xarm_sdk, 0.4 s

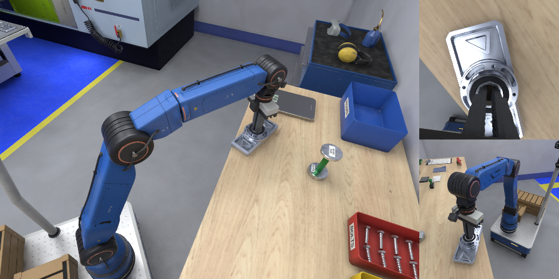R 995 -25 48, 6 -1 -100, 0 -100 1, 9. Camera 492 -544 731, 33 59 -74, 90 -42 6
arm.set_servo_cartesian([995.5, -25.1, 47.9, 179.6, -3.4, -0.1])
arm.set_gripper_position(62)

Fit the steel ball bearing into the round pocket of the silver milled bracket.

arm.set_servo_cartesian([994.4, -24.5, 47.0, 179.5, -1.2, 0.0])
arm.set_gripper_position(166)
